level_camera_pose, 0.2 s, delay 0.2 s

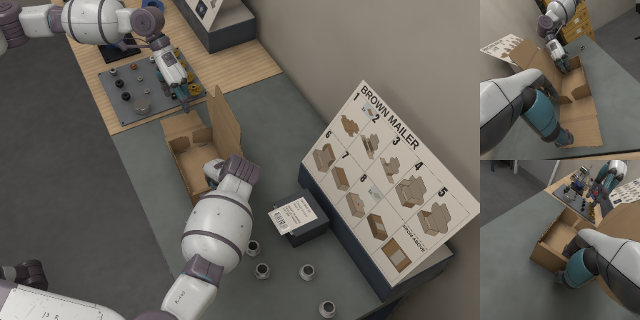R -69 1170 725, 2 100 -5, -43 5 90, 3, tips 22 47 152, 29 71 153, 6 71 154. L -202 1076 1011, 7 99 -10, -63 12 76, 59, tips 21 -1 153, 21 -107 154, 8 -55 93. Base. Camera 1201, 0 81 59, 100 0 0
R483792431502600495457505590003t500500500i500500500m500500500 L450769503507599490437512576059t500500500i500500500m500500500 B500500500

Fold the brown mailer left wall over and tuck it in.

R483792429503600496455505589000t503527488i500482493m501490496 L448772506509599488439515578038t502483490i502513484
